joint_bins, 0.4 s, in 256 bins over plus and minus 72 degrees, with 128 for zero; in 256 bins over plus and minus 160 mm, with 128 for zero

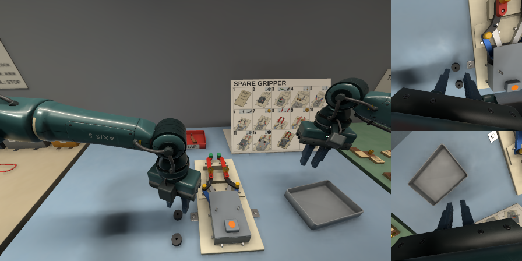R joints 87 68 -77 102 -89 100 -127, 443 -359 111, 0 0 -100, 32 95 0, 19. L joints 103 21 -104 113 -81 76 65, 360 28 60, -1 -1 -100, -41 -91 1, 34. Torso joints 295. Base. Camera 118 -5 443, 84 -5 -54, -6 -100 0

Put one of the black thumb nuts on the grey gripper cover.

128 128 128 128 128 128 128 43 125 128 125 128 124 125 130 78 128 128 128 128
